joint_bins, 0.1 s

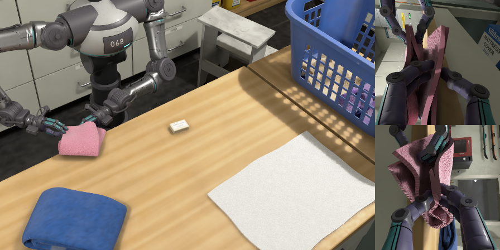R joints 28 107 94 121 -126 49 9, 251 -291 26, 79 60 -14, 11 8 99, 2, tips 0 -8 98, 8 4 99, -8 5 98. L joints 34 -4 107 87 -150 -19 1, 263 -236 -3, 24 -96 -15, -4 15 -99, 5, tips 0 7 93, 8 -8 95, -8 -11 96. Torso joints 297. Camera 1234 -649 1076, -53 46 -71, 61 79 5

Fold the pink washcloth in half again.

128 128 128 128 128 128 128 0 128 128 128 128 128 128 128 128 128 127 132 129 134 127 126 128 14 128 128 128 128 128 129 128 128 128 128
